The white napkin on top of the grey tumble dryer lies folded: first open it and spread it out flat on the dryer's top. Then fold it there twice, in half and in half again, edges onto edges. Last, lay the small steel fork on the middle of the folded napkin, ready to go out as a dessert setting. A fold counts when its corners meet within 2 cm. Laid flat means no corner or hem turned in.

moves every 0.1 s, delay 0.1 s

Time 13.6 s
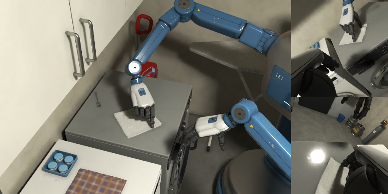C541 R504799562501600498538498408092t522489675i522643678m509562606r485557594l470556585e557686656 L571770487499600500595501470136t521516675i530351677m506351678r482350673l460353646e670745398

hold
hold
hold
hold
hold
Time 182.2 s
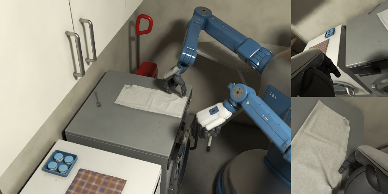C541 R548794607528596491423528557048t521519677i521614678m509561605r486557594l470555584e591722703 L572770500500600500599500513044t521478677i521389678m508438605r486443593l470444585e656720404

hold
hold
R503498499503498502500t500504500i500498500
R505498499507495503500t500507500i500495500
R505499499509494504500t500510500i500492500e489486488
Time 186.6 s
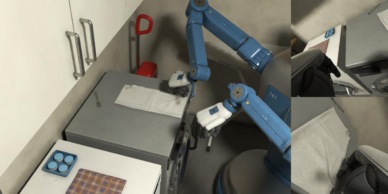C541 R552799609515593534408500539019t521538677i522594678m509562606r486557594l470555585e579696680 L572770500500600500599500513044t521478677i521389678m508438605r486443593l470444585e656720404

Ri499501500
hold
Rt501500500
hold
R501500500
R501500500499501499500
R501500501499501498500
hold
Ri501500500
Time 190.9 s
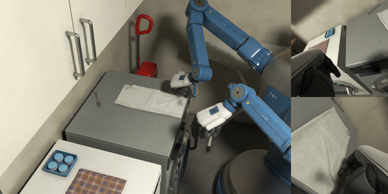C541 R554799609514593535408500539033t520529676i521604678m509561605r486557594l470556584e578695678 L572770499500600500599500513044t521478677i521389678m508438605r486443593l470444585e656720404

hold
Ri500504500
hold
Rt502498500
hold
R502501500t502503500i500498500m500500499
R502500500t501508499i500494499m500500496r500501497l500500498 L502498500
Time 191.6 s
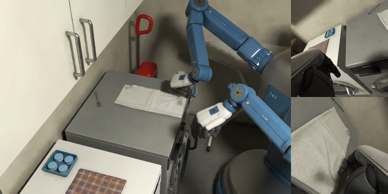C541 R554799609515593535408500539038t521525677i522608678m508562606r486557594l470556584e578696679 L572770500500600500599500513044t521478677i521389678m508438605r486443593l470444585e656720404

R502498500t502512499i501490499m501499495r500500496l501500496e498497497 L502495500e499496500
R501493500m501500495r500500496l501501496e497493497 L501491500e499492500
R501488500t500505500i500496500m500500495r500500496l501501496e498488497 L501487499e499489500
R502484500t499491501i499507501m499501505r500500503l500500503e498485497 L502485499e499487500
R502480500r500500503l500498504e498482497 L502481499e499484500
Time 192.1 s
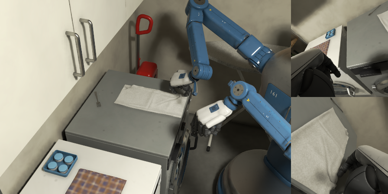C541 R554796609515593534408500539022t522536676i522598677m509562598r486557588l470557579e578693679 L572766500500600500599500513044t521478677i521389678m508438605r486443593l470444585e656716404

R501477499m500499505e498478497 L502477500e499480501
R501474499m500500502r499500502l500500502e500477498 L501475500e499478501
R501473500e501478499 L501473500e499478501
R501475500e500479499 L502475500e499480501
R501478500e498480497 L502479500e498482500
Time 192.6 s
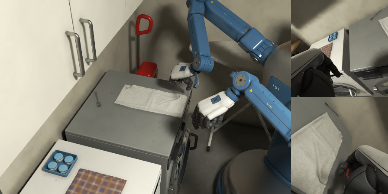C541 R554785609515593534408500539036t521527677i521606678m509561605r486557593l470555585e579681679 L572755500500600500599500513044t521478677i521389678m508438605r486443593l470444585e656705404

R501478499e498478497 L501479499e498481500
R501479499e497478496 L501479499e499481500
R501477500e498478497 L502477499e499480500
R502476500e498478498 L502477500e499479501
R502476500e499477498 L502476500e499479501
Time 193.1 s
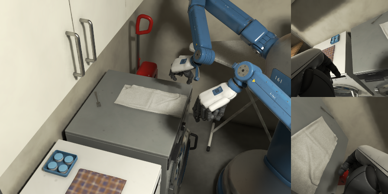C541 R554773609515593535408500539036t521527677i521606678m509562605r486557593l470555585e579670679 L572743500500600500599500513044t521478677i521389678m508438605r486443593l470444585e656694404

R502478500e498478497 L502478500e499481501
R501477499e498478497 L501478499e499481500
R501478499e497479497 L501479499e499481500
R501477500e498478497 L502477499e499480501
R501478500e498478497 L502478500e499480501
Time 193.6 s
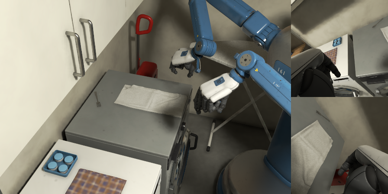C541 R554760609515593534408500539036t521527677i521606678m509562605r486557593l470555585e579658679 L572730500500600500599500513044t521478677i521389678m508438605r486443593l470444585e656682404

R502477500e498478497 L502477500e499480501
R502477500e498478497 L502477500e499480501
R502477499e498478497 L501478499e499480501
R501479499e497479496 L501480499e499481500
R501477500e498478497 L502477499e499480501
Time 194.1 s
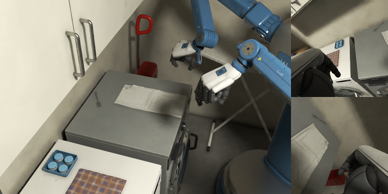C541 R554748609515593534408500539036t521527677i521606678m509562605r486557593l470555585e579646679 L572718500500600500599500513044t521478677i521389678m508438605r486443593l470444585e656670404

R501476500e499478498 L502476500e499480501
R502478500e498479497 L502478500e498481501
R502478500e497479497 L502478500e498481501
R502477499e498477497 L502477499e499479500
R502478499e498478496 L502478499e499480500
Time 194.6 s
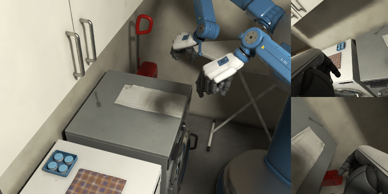C541 R554736609515593534408500539036t521527677i521606678m509562605r486557593l470555585e579635679 L572707500500600500599500513044t521478677i521389678m508438605r486443593l470444585e656658404

R502479499e498479497 L502479499e498482501
R501479500e498480497 L502479500e498482501
R501478500e498479498 L501478500e498481501
R502477500e498478497 L501478500e498480501
R502478500e497478496 L502479499e499481500
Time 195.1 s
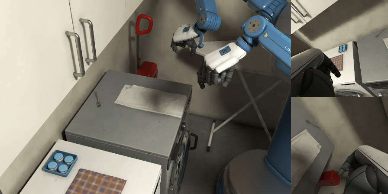C541 R554725609515593534408500539036t521527677i521606678m509562605r486557593l470555585e579623679 L572695500500600500599500513044t521478677i521389678m508438605r486443593l470444585e656647404

R502481499e496479495 L503482499e499482500
R502485499e496482495 L502485499e499485500
R501489499e497488496 L502489500e498490501
R501493500e498494498 L501493500
hold
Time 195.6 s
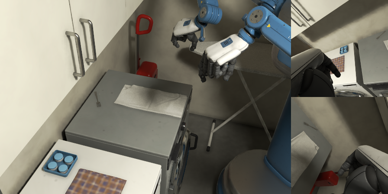C541 R554718609515593534408500539036t521527677i521606678m509562605r486557593l470555585e578614678 L572688500500600500599500513044t521478677i521389678m508438605r486443593l470444585e656637404

hold
hold
hold
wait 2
R501498500
R500498501500499499500
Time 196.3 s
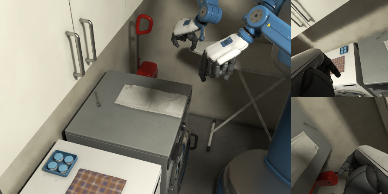C541 R554717609515593534408500539036t521527677i521606678m509562605r486557593l470555585e578613679 L572688500500600500599500513044t521478677i521389678m508438605r486443593l470444585e656637404

R500498502
R499499503499499499500
R498499503499499498500
R497498504499498498500e503509509
R497498504499498498500e503513512
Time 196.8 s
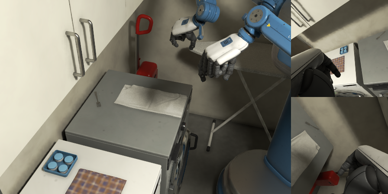C541 R553717610517593534407503537036t521527677i521606678m509562605r486557593l470555585e580615682 L572688500500600500599500513044t521478677i521389678m508438605r486443593l470444585e656637404

R497499505499498497500e504512512
R496499506498497497500
R495499507498497497500
R495499508498497497500
R495500508498496496500
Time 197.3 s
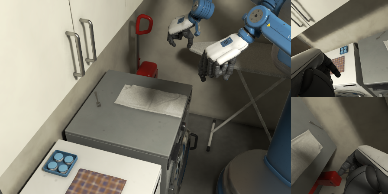C541 R550718613521592532406510532036t521527677i521606678m509562605r486557593l470555585e584622690 L572688500500600500599500513044t521478677i521389678m508438605r486443593l470444585e656637404

R495500508498496496500e508519516
R494501509497495497500 L502499499
R494502509497495497500
R494502510497495496500
R494503510497494496500
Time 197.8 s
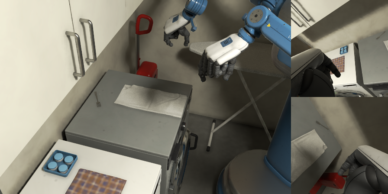C541 R546719618525592529405519523036t521527677i521606678m509562605r486557593l470555585e590634700 L572687500500600500599500513044t521478677i521389678m508438605r486443593l470444585e657637403

R494504511497493496500
R494504511496493497500
R493506511496493497500
R494507511496492497500
R494508511496492497500
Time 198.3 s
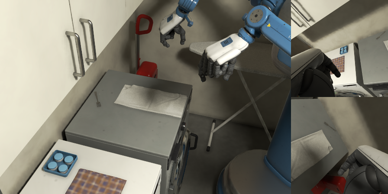C541 R542722623529592527404527510036t521527677i521606678m509562605r486557593l470555585e598651709 L572688500500600500599500513044t521478677i521389678m508438605r486443593l470444585e657637403

R494509510496492497500
R494511510496491498500
R494512509495490499500
R495513508495490499500e513537502
R495513507496490499500e511536500
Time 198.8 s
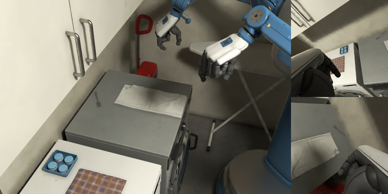C541 R537729629529593524406533489036t521527677i521606678m509562605r486557593l470555585e606671714 L572688500500600500599500513044t521478677i521389678m508438605r486443593l470444585e657637403

R495515506496490499500e511535499
R496517505495490499500e512537497
R496517503495490500500e512538495
R496518502495490500500e510538492
R496518500496490501500e509537490
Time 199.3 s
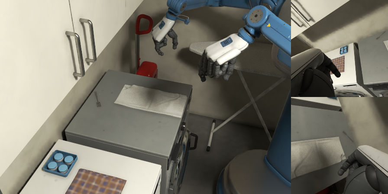C541 R534738632527594521411533468036t521527677i521606678m509562605r486557593l470555585e614693713 L572687500500600500599500513044t521478677i521389678m508438605r486443593l470444585e657637403

R496519498496489501500e509538488
R496518497495489501500e509536487
R497519496495490502500e509534486
R497519495496490502500e507534484
R497519493496490502500e506534482
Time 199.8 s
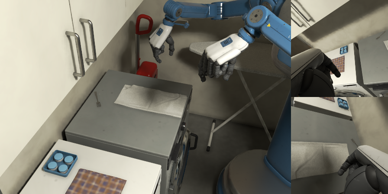C541 R530749630522596519419528448036t521527677i521606678m509562605r486557593l470555585e619713707 L572688500500600500599500513044t521478677i521389678m508438605r486443593l470444585e657637403

R497518491496491502500e505532481
R498517490496491503500e505530480
R498516489496491503500e505528480
R498516489497491503500e504526480
R498515489497492503500e503524480
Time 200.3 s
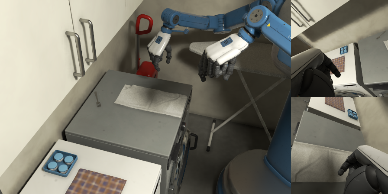C541 R527759625515598515429521433036t521527677i521606678m509562605r486557593l470555585e623730697 L572687500500600500599500513044t521478677i521389678m508438605r486443593l470444585e657637403

R498514488497493503500e503522480
R498513488497493503500e502520481
R498511488497493503500e501518482
R499510488498494503500e501517483
R500509489498495503500e501515484
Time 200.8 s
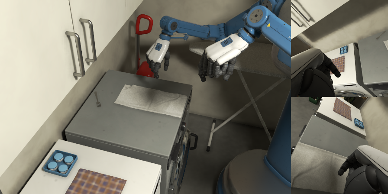C541 R525767618508599511438514422036t521527677i521606678m509562605r486557593l470555585e625741687 L572688500500600500599500513044t521478677i521389678m508438605r486443593l470444585e657637403

R500507490498495502500e501513485
R500506491498496502500e500510486
R500505492498497502500e499508488
R500504493499497501500e499507491
R500502495499498501500e498506492
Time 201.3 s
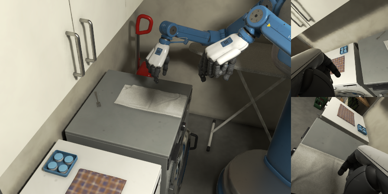C541 R524771613504600509444510417036t521527677i521606678m509562605r486557593l470555585e627747680 L572688500500600500599500513044t521478677i521389678m508438605r486443593l470444585e657637404

R501502496499498501500e499504494
R502501498500499501500e498502496
R501499499
hold
hold
hold
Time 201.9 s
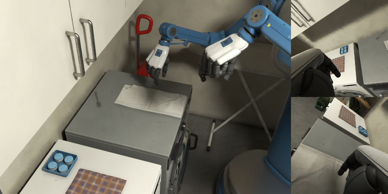C541 R523773612503600508446509416036t521527677i521606678m509562605r486557593l470555585e627749678 L572687500500600500599500513044t521478677i521389678m508438605r486443593l470444585e657637404

R491500504500498500500
R479503508500496500500
R469505511501495499500
R465507513501494499500
R459508515501493500500
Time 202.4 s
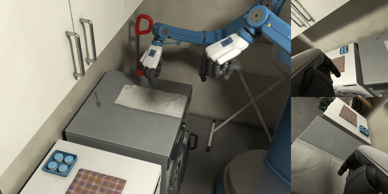C541 R515774615503599510451510414036t521527677i521606678m509562605r486557594l470555585e620746678 L572687500500600500599500513044t521478677i521389678m508438605r486443593l470444585e657637404

R455509517500492500500
R453508518500492500500e458484484
R454509518501492500500e458484480
R458512516501493501500
R465514513501495501500
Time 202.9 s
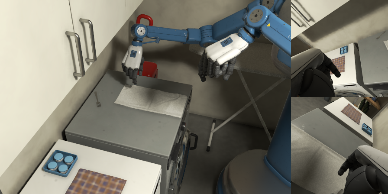C541 R488781626505599512466513407036t521527677i521606678m509562605r486557594l470555585e599737672 L572688500500600500599500513044t521478677i521389678m508438605r486443593l470444585e657637404

R477519510501497501500
R487522507501498502500
R494521504
R498516502
R501509500
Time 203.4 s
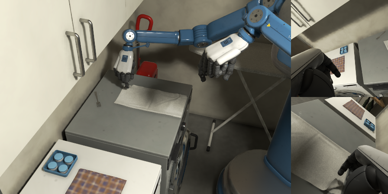C541 R478792630505599513470514405036t521527677i521606678m509562605r486557594l470555585e588733665 L572687500500600500599500513044t521478677i521389678m508438605r486443593l470444585e657637403

hold
hold
L502499500
R501498500
hold
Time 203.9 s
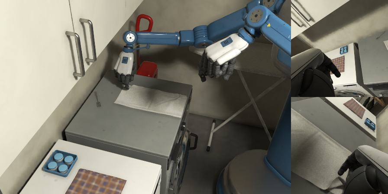C541 R478794630504599513470514406036t521527677i521606678m509562605r486557594l470555585e589734664 L572687500500600500599500513044t521478677i521389678m508438605r486443593l470444585e657637403

R501499500
R502501499
R502503499
R502503499
R501503500
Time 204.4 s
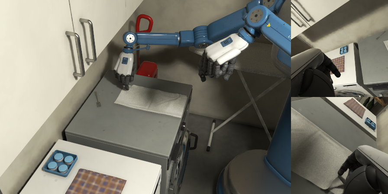C541 R478796630504599513470514406036t521527677i521606678m509562605r486557594l470555585e589734664 L572687500500600500599500513044t521478677i521389678m508438605r486443593l470444585e657637404

R501503500
R502502499
R502502499
R502503500
R502498500
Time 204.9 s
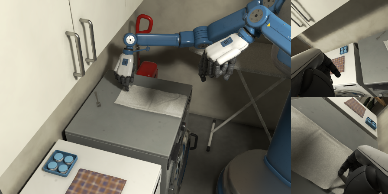C541 R477797630504599513470513406036t521527677i522606678m509562605r486557594l470555585e589735664 L572687500500600500599500513044t521478677i521389678m508438605r486443593l470444585e657637403

hold
R501498500
hold
hold
hold
R502497502
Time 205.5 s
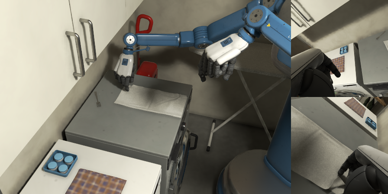C541 R478797630504599513470514406036t521527677i522606678m509562605r486557594l470555585e589735664 L572688500500600500599500513044t521478677i521389678m508438605r486443593l470444585e657637404

R503495506
R503496511
R504497514
R504498516
R504498517
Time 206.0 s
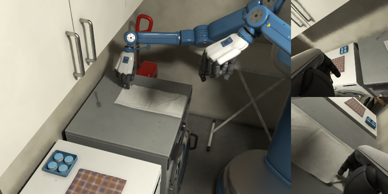C541 R479796635504599513470514406036t521527677i522606678m509562605r486557594l470555585e590734666 L572687500500600500599500513044t521478677i521389678m508438605r486443593l470444585e657637403

R502499515
R501499512
R500498510
R500497509
R501498506
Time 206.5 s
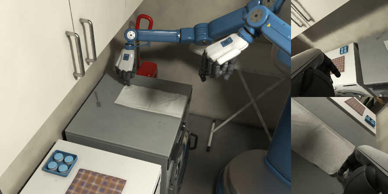C541 R478797643504599513470514406036t521527677i522606678m509562605r486557594l470555585e591732669 L572687500500600500599500513044t521478677i521389678m508438605r486443593l470444585e657637403

hold
hold
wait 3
R502497500
hold
hold
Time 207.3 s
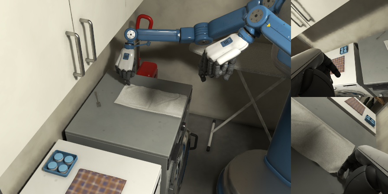C541 R479796644504599513470514406036t521527677i522606678m509562605r486557594l470555585e591732669 L572687500500600500599500513044t521478677i521389678m508438605r486443593l470444585e657637403

hold
R501499505
R500499510
R500499513
R500499514
R501499514
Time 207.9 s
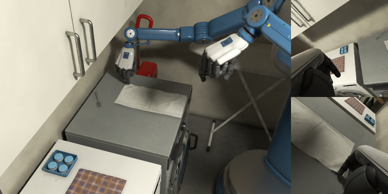C541 R478797648504599513470514406036t521527677i522606678m509562605r486557594l470555585e590731670 L572687500500600500599500513044t521478677i521389678m508438605r486443593l470444585e657637403

R501496513
R502489510
R502482505
R500479496500500500500
R497480486499500500500
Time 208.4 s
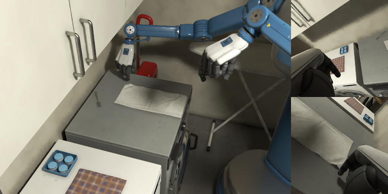C541 R478794654504599513470513406036t521527677i522606678m509562605r486557594l470555585e590728673 L572688500500600500599500513044t521478677i521389678m508438605r486443593l470444585e657637403

R494486474497500500500
R492493466496500501500
R491495462496500501500
R491495462497500501500
R491496463496500502500
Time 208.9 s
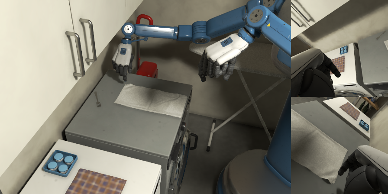C541 R474787640503600508470509405036t521527677i522606678m509562605r486557594l470555585e586729667 L572688500500600500599500513044t521478677i521389678m508438605r486443593l470444585e657637403

R493498464496500502500
R494500469496500502500
R494502473
R496503478498500501500
R498503482498501501500
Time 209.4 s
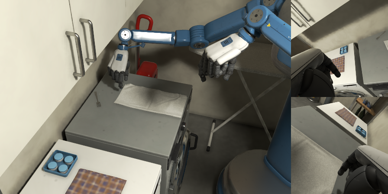C541 R469788622501600502470503405036t521527677i522606678m509562605r486557594l470555585e582731658 L572687500500600500599500513044t521478677i521389678m508438605r486443593l470444585e657637404

R499501490
R501498497499500501500
hold
hold
R501505499t500503500i500499500
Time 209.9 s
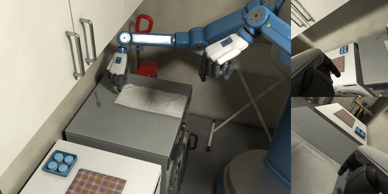C541 R467789617501600500470500405036t521527677i522606678m509562605r486557594l470555585e582732655 L572687500500600500599500513044t521478677i521389678m508438605r486443593l470444585e657637404

R501512497500500501500t500506500i500495500
R502515496
R502514497t500505500i499495500
R502513498t500504500i499495500
R502510499t501500500i500499500
